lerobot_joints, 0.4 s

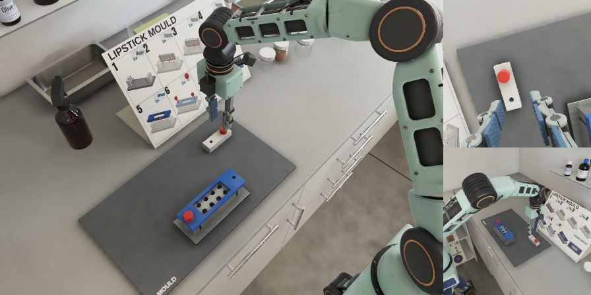R joints 28 45 43 83 -33 65 -74, 594 -11 1031, -1 0 -100, -100 -7 1, 37. Torso joints 426. Base. Camera 118 411 1785, 43 -39 -81, -67 -75 0
{"j1.pos": 28.4, "j2.pos": 45.4, "j3.pos": 43.5, "j4.pos": 83.1, "j5.pos": -32.7, "j6.pos": 64.8, "j7.pos": -73.5, "grip.pos": 27, "t1.pos": 425.7, "forward.pos": 0.0, "left.pos": 0.0, "turn_left.pos": 0.0}

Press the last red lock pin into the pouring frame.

{"j1.pos": 28.5, "j2.pos": 50.4, "j3.pos": 40.9, "j4.pos": 79.8, "j5.pos": -34.7, "j6.pos": 62.6, "j7.pos": -76.0, "grip.pos": 27, "t1.pos": 425.7, "forward.pos": 0.0, "left.pos": 0.0, "turn_left.pos": 0.0}
